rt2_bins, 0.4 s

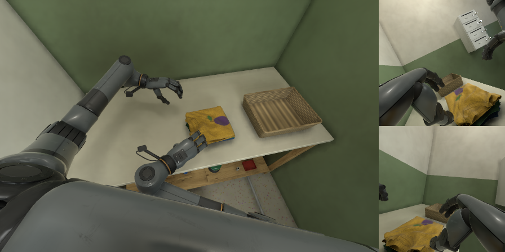R 381 61 979, 72 -12 -69, 38 -76 53, 60, tips 17 9 124, 27 85 125, 6 85 125, -16 85 121. L 578 184 983, -6 -59 -81, -25 79 -56, 60, tips 16 -8 123, 27 -85 124, 6 -85 125, -16 -85 121. Base. Head 11 57. Camera 118 14 1497, 53 11 -84, 20 -98 0

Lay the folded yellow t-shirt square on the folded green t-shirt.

0 128 128 156 128 128 128 96 128 128 128 128 128 128 128 128 128 128 128 128 128 128 156 128 128 128 96 128 128 128 128 128 128 128 128 128 128 128 128 128 128 128 128 128
